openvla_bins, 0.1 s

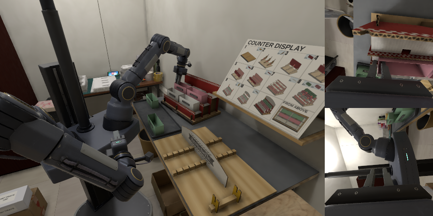R -176 112 638, -36 -43 83, 3 88 47, 22. L 114 -192 1261, -19 92 34, 52 39 -76, 13. Base. Camera 585, -4 -88 -47

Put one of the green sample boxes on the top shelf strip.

128 128 128 128 128 128 52 127 121 124 128 128 128 30 128 128 128
